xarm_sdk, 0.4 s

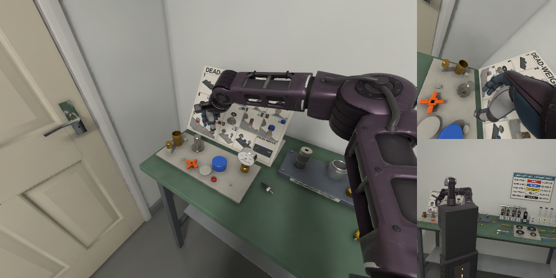R 622 -77 157, -1 -1 -100, 97 23 -1, 38, tips 13 14 105, 19 64 106, 5 65 105, -9 34 55, -18 33 50. Base. Head -7 40. Camera 136 -13 507, 76 -10 -64, -12 -99 0
arm.set_servo_cartesian([621.7, -76.9, 157.0, -179.3, 0.3, 103.4])
arm.set_gripper_position(399)
arm.move_thumb(12.7, 13.9, 104.6)
arm.move_index(19.5, 64.1, 105.6)
arm.move_middle(5.1, 64.6, 105.0)
arm.move_ring(-8.7, 33.7, 55.4)
arm.move_little(-18.1, 33.2, 50.0)
base.move(0.0, 0.0, 0.0)
head.move(-7.2, 39.5)

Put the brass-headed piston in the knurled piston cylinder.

arm.set_servo_cartesian([653.0, 23.1, 134.1, -179.8, 0.1, 106.1])
arm.set_gripper_position(405)
arm.move_thumb(12.6, 13.3, 104.8)
arm.move_index(19.5, 64.2, 105.6)
arm.move_middle(5.1, 64.2, 105.0)
arm.move_ring(-8.5, 33.7, 55.7)
arm.move_little(-17.9, 33.3, 50.0)
base.move(0.1, -0.1, 0.0)
